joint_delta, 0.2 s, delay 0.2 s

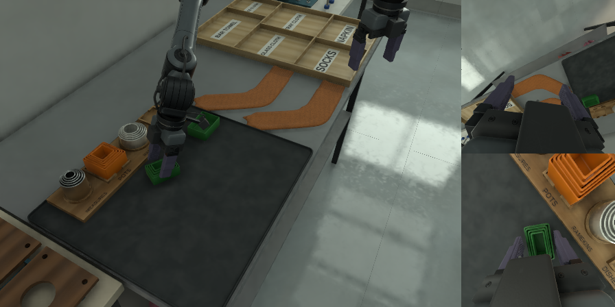R joints -13 16 24 82 -4 -66 65, 315 -576 47, 5 -34 -94, -99 -16 0, 63. L joints 13 -6 -43 101 11 -115 33, 390 -39 271, 0 0 -100, 0 -100 0, 94. Torso joints 635. Base. Camera 992 -665 744, -65 28 -71, 39 92 0

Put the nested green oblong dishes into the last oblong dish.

R500500497496503504501483 B500500500
